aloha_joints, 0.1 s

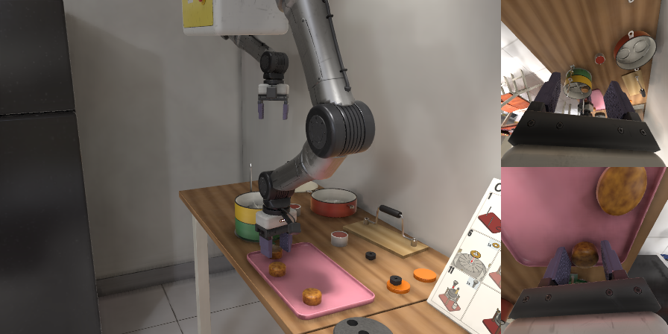R joints 3 34 -92 95 3 -60 -10, 54 -151 32, -1 0 -100, -98 -19 1, 49. L joints 57 65 -109 136 48 -63 -45, 233 252 303, -8 -12 -99, 82 -57 0, 70. Torso joints 622. Base. Camera -415 -1140 562, 36 89 -27, 93 -38 -1
[0.989, 1.142, -1.906, 2.375, 0.835, -1.105, -0.778, 0.74, 0.055, 0.596, -1.608, 1.652, 0.047, -1.056, -0.181, 0.53, 0.622, 0.000, 0.000, 0.000]

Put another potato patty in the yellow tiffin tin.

[0.989, 1.142, -1.906, 2.375, 0.835, -1.105, -0.778, 0.74, 0.055, 0.596, -1.608, 1.653, 0.047, -1.056, -0.181, 0.39, 0.622, 0.000, 0.000, 0.000]
